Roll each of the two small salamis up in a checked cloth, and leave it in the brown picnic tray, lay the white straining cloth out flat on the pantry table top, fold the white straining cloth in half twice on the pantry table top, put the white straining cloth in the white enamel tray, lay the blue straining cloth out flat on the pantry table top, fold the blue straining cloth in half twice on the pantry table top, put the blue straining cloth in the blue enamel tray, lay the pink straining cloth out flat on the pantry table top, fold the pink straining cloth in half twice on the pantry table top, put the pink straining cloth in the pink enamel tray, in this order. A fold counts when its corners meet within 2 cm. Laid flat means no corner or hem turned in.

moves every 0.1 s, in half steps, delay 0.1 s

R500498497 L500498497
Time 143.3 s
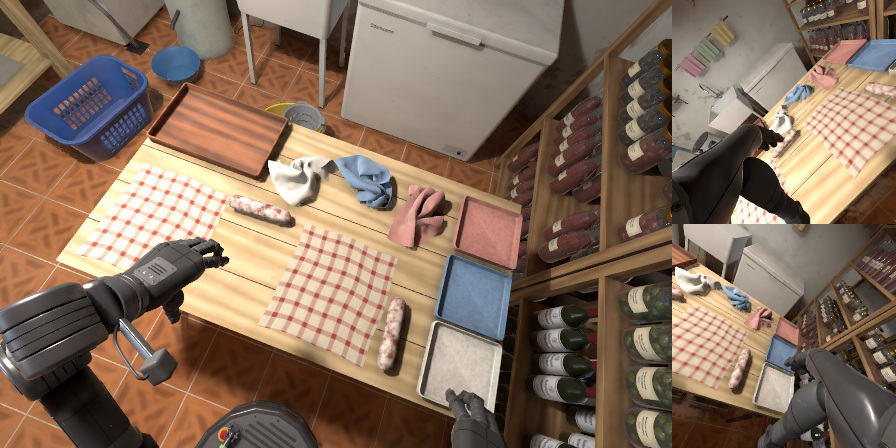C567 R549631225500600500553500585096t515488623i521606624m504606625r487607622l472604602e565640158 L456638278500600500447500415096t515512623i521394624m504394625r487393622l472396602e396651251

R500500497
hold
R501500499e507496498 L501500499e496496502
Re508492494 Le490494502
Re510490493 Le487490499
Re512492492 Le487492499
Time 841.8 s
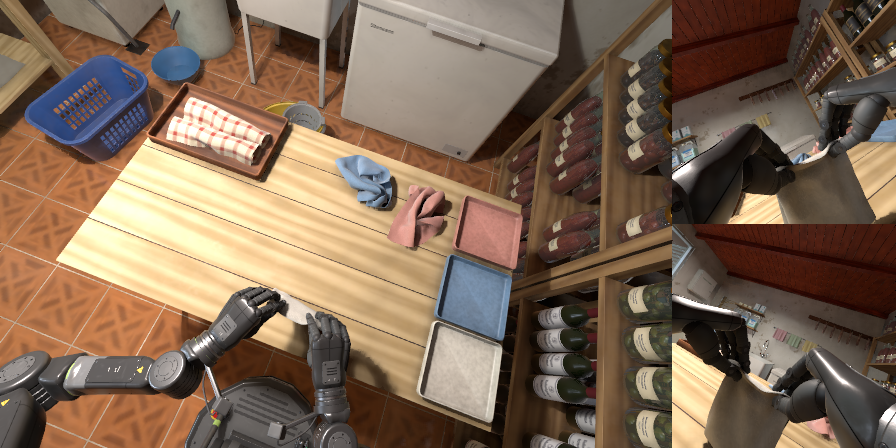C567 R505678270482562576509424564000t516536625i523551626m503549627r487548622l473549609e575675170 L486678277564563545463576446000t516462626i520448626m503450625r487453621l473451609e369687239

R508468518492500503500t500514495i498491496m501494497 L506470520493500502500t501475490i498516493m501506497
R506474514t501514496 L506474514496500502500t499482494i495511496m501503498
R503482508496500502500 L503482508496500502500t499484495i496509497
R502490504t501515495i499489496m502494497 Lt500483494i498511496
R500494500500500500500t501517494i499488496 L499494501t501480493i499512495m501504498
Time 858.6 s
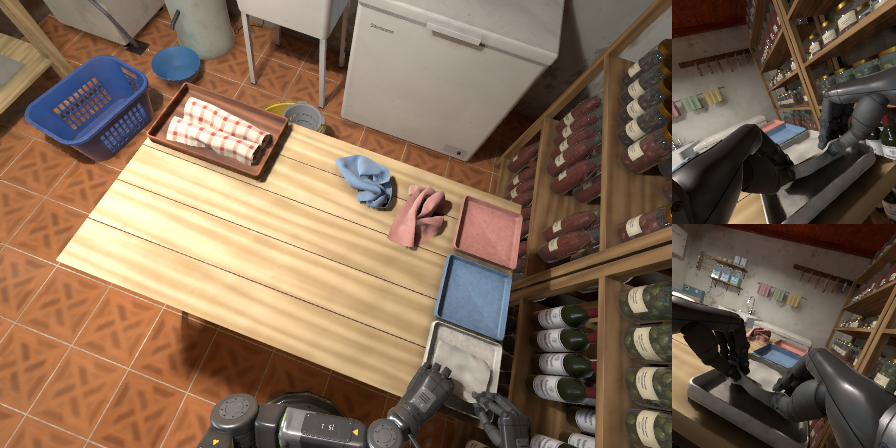C567 R602703227478579558523447581000t517537625i523552626m503548626r487548622l473549609e597694104 L584704236558579520451553431000t516461625i521447626m504450625r487453621l473451609e466698218

Rt500525489i495484493m501492495 L497500500499500501500t502474489i499519492m500507497
Rt500522491i495486494m501493496 Lt501477490i498517493m501506497
R500498500t500524490i495485493 Lt502475489i500518493
Rt500525490m502493496 Lt502474489i502519492m501506497
Ri497483493
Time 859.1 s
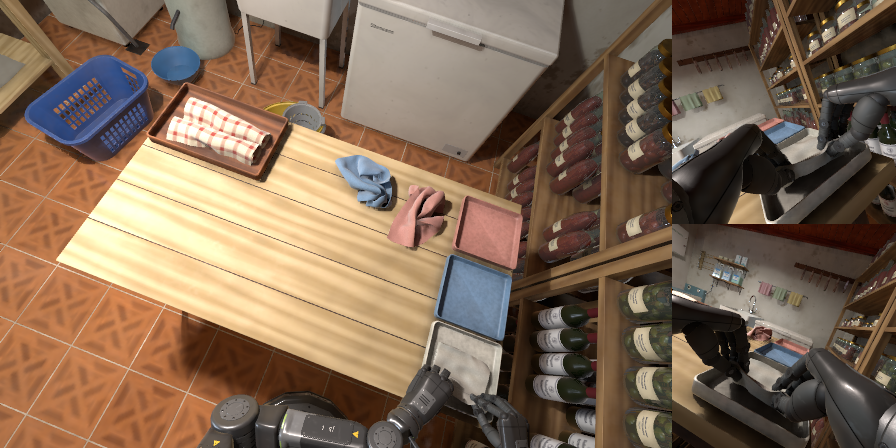C567 R602704227478579557523447582000t517538625i522552626m503548626r487548622l473549609e597693104 L584704235557580519451552430000t516461625i517446626m504451625r487453621l473451609e467698217

hold
Lt501474489
hold
R502494504i501482493 L497492506501500499500
R505486510504502498500 L499484513504500498500
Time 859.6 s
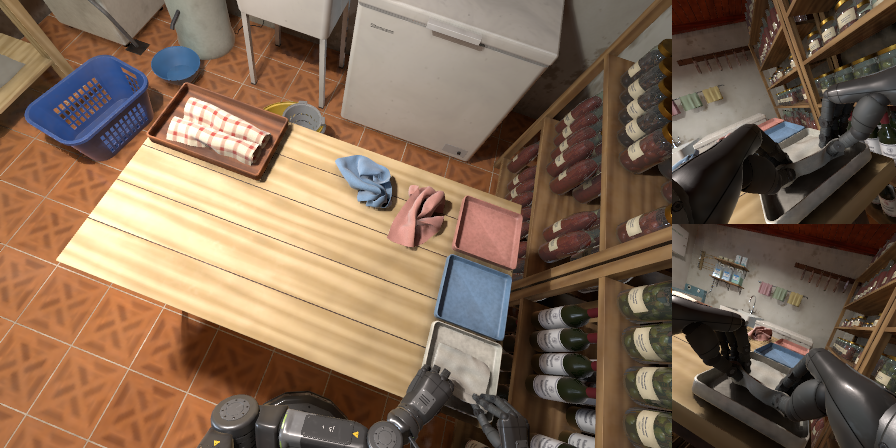C567 R602704227478579557523447582000t517538625i519553626m504548626r487548622l473549609e597693104 L583704235557580519451552430000t517460625i520446627m504451625r487453621l473451609e467698217

R506476517506502497500 L502474521506500497500e505486518
R508466521507500495500 L504468525508500497500
R508462524510500495500 L505464527510500495500
R509460525510500495500 L507462528510500495500
R509462525508500497500 L507460528508500497500
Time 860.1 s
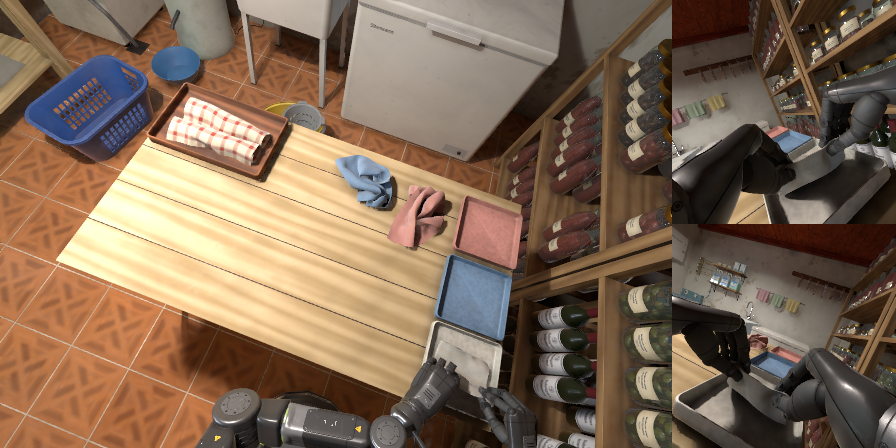C567 R604697231480576562522442578000t517538625i519552626m504548626r487548622l473549609e598694107 L585697240559577524452558434000t517460625i520446627m504451625r487453621l473451609e468695221

R511462526507500495500 L507462528508500497500
R510462528507500495500 L507462528507500495500
R508460527507500495500e507504531 L505462530507500495500
R508460524507500495500 L505460527507500495500
R509460525508500497500 L507460525508500497500e511478521
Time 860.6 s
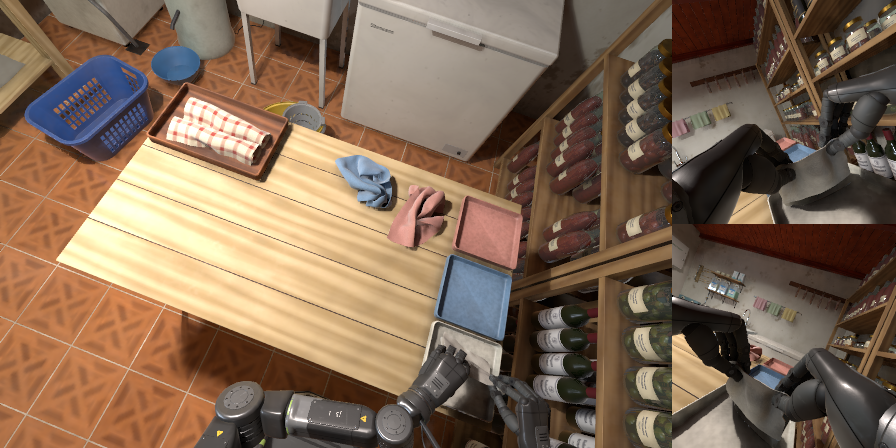C567 R606688238482573566519437575000t517538625i519552626m504548626r487548622l473549609e601694115 L588688247562573529454563438000t517460625i520446627m504451625r487453621l473451609e470691224

R509460525508500497500 L507460525508500497500e511476521
R511462526506502497500 L507460528506500497500
R511462526506502497500 L507460528506500497500
R511460526506500497500 L508460527506500497500
R509460525506500497500 L508460527506500497500
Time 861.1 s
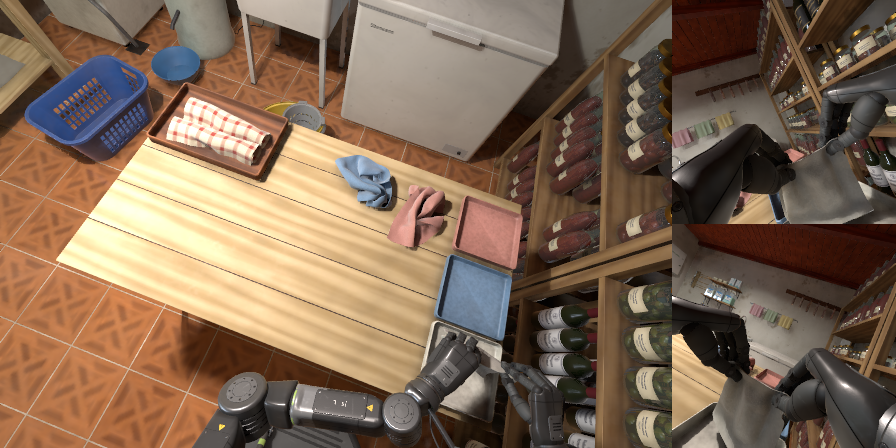C567 R609678245484569570518432571000t517538625i519552626m504548626r487548622l473549609e604694123 L590679254563570533455568441000t517460625i520446627m504451625r487453621l473451609e472686229

R509460525506500497500 L507462528506500497500
R510466528506500497500 L505466530
R511472532 L507470531504500498500
R514480535503500497500 L510478536504500498500
R514488538504502498500 L512488541503500497500e510478512
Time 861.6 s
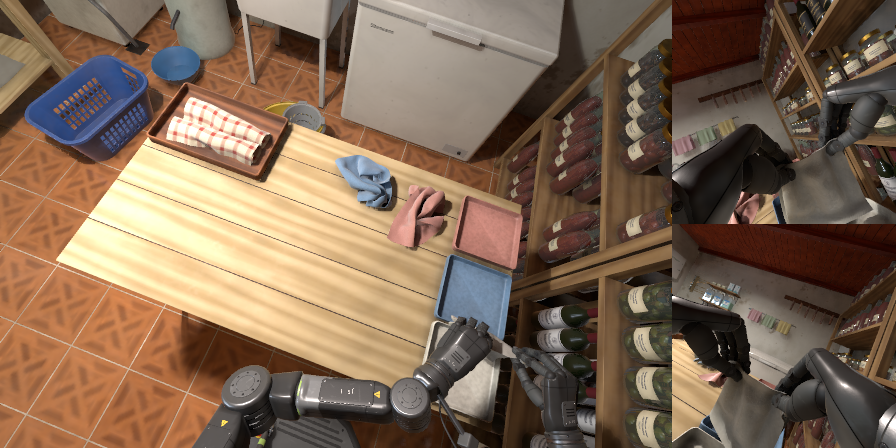C567 R612671252485567573517429569000t517538625i519552626m504548626r487548622l473549609e607692131 L593671261565568535456571444000t517460625i520446627m504451625r487453621l473451609e475681232

R516494542504502498500 L512492543503500497500e508472518
R516494542 L512494543e507466522
R516494542503500497500 L512494543504500498500e509466519
R516494542 L512496543e511468515
R514494535503500497500 L510496536e510470512
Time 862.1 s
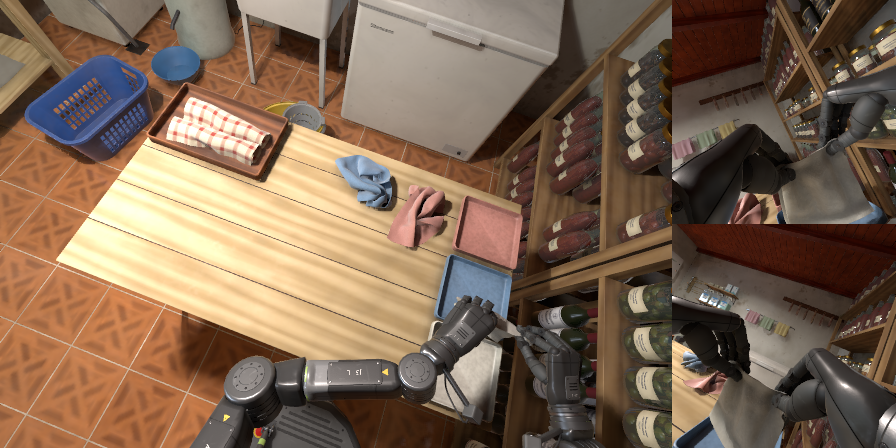C567 R616670263486565574516427567000t517538625i519552626m504548626r487548622l473549609e608690141 L598670272565566537457572446000t517460625i520446627m504451625r487453621l473451609e477674236

R508496524 L507494528501500499500e509474511
R502496513 L502494515e505482507
R500496506
R500494500
hold
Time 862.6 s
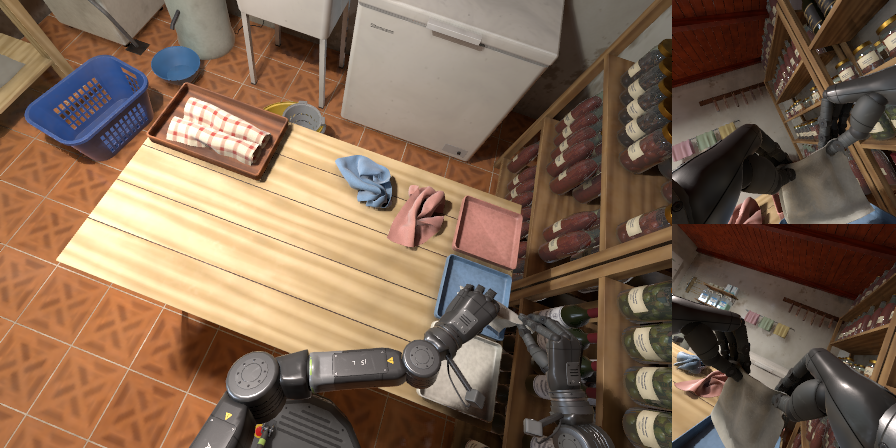C567 R618670268486565575515427566000t517538625i519552626m504548626r487548622l473549609e609689146 L599670277566565537458573446000t517460625i520446627m504451625r487453621l473451609e479669238

hold
hold
hold
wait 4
R499504499 L496504502
R500512500 L496510502e500498503
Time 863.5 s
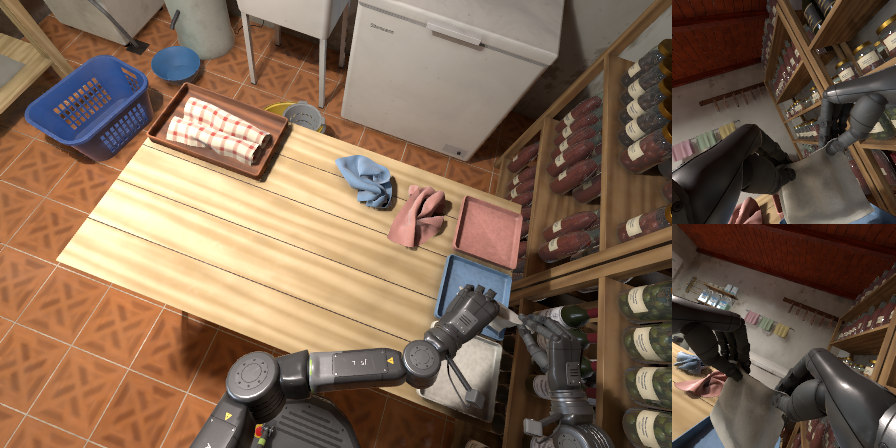C567 R618670268486565575515427566000t517538625i519552626m504548626r487548622l473549609e609689146 L599670277566565537458573446000t517460625i520446627m504451625r487453621l473451609e479669238

R499520501 L496518502e499496504
R500522503 L497522503e497498503
R500526503 L497526503e500502500
R500528503 L497526503e501502499
R500528500 L497526503e503502497
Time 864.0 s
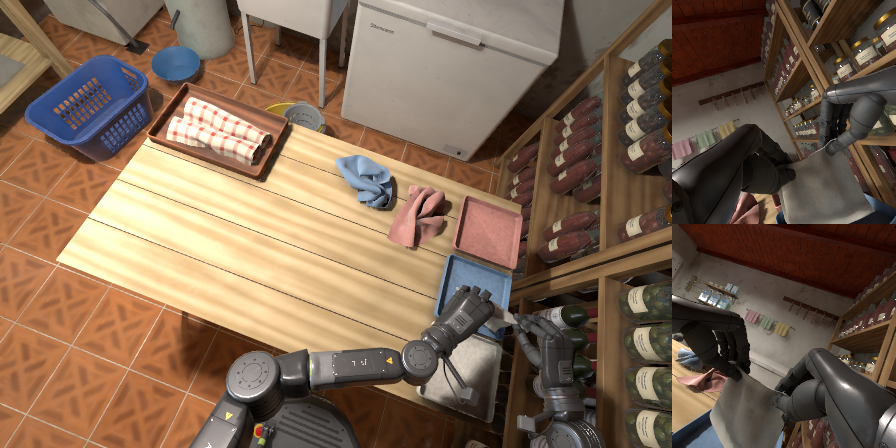C567 R618675269486565575515427566000t517538625i519552626m504548626r487548622l473549609e608690146 L600676277566565537458573446000t517460625i520446627m504451625r487453621l473451609e479669238

R500526500 L496526502e500502497
R498524496 L494524497
R495520493 L491520495
R492514485 L490514488
R491508475 L486508479
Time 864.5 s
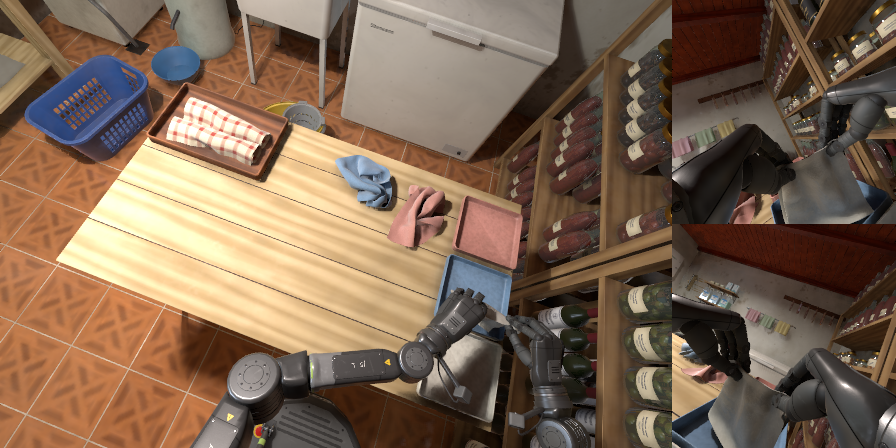C567 R618682268486565575515427566000t517538625i519552626m504548626r487548622l473549609e607691144 L600683277566565537458573446000t517460625i520446627m504451625r487453621l473451609e478671237

R489504471 L486506474
R489502471499500501500 L485504472499500501500
R489502471 L485504472
R489502471497500500500 L486502474497500500500
R489502471497500500500 L486502474497500500500e490504502
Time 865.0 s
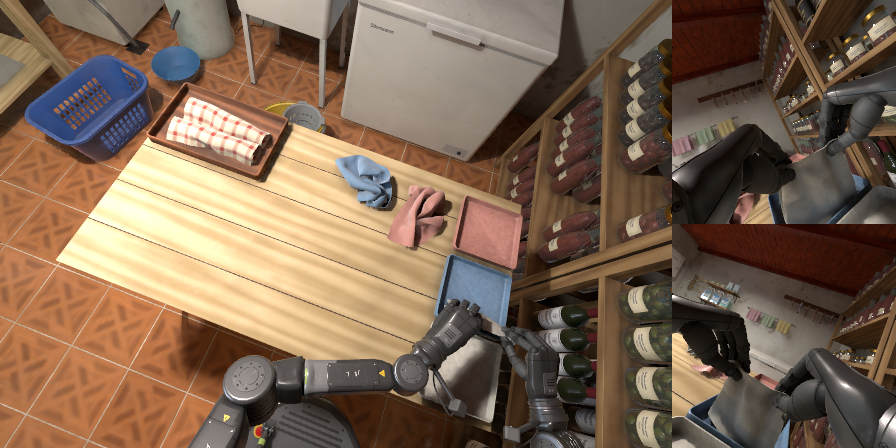C567 R616685262486565574516427567000t517538625i519552626m504548626r487548622l473549609e606693137 L597685271566566537457572446000t517460625i520446627m504451625r487453621l473451609e476674236

R487502469497500500500 L485502472496500502500
R488504472497500500500 L485504472
R489508474496500502500 L485508475497500503500
R491512475 L486512476497500503500
R491514475496500502500 L488514478496500502500
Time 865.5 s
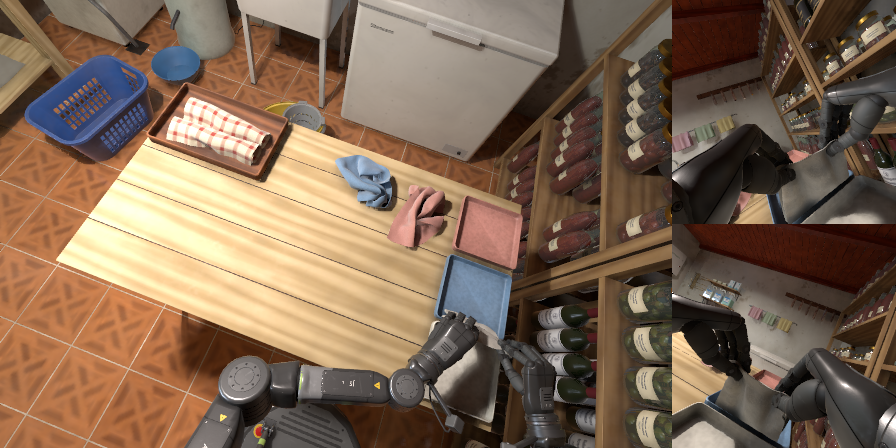C567 R613687255485567573517429569000t517538625i519552626m504548626r487548622l473549609e605694130 L594687264565568535457570444000t517460625i520446627m504451625r487453621l473451609e473677236

R489514476496500502500 L488514478496500502500
R489514476496500502500 L488514478496500502500
R489514476496500502500 L486514476496500502500
R491514475496500502500 L486514476496500502500
R491514475496500502500 L488516478496500502500e494508497
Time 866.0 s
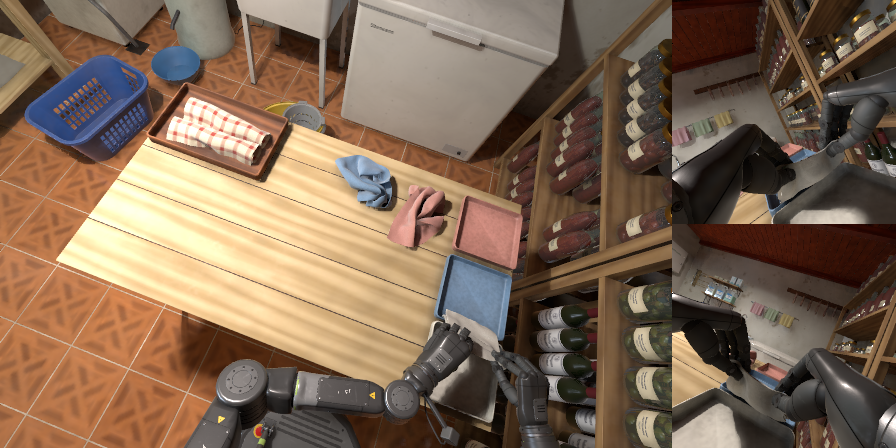C567 R611691249484569570518432571000t517538625i519552626m504548626r487548622l473549609e603695124 L592691258564570532455568441000t517460625i520446627m504451625r487453621l473451609e471680235

R489514476496500502500 L488516478496500502500e494506497
R489514476496500502500 L486514479494500503500
R492514476494500503500 L488512478494500503500
R492514476493500502500 L488514478494498503500
R492514476493500502500 L489514476494500503500
